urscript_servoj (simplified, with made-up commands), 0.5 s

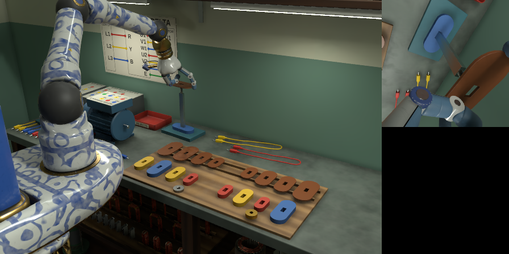R joints -46 51 -56 86 49 48 -16, 654 100 205, 32 -3 -95, 94 -6 33, 102, tips 0 27 99, 70 38 144, -61 35 146. Torso joints 588. Base. Camera -528 -857 693, 73 55 -39, 59 -81 -3
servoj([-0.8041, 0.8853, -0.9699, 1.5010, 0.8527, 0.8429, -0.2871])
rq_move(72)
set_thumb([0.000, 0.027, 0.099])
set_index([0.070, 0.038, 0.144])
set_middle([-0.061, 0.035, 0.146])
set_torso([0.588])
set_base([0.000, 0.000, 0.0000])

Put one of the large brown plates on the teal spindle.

servoj([-0.7977, 0.8978, -0.9525, 1.5100, 0.8637, 0.8203, -0.2943])
rq_move(99)
set_index([0.057, 0.035, 0.147])
set_middle([-0.045, 0.032, 0.147])
set_base([0.000, 0.000, -0.0002])
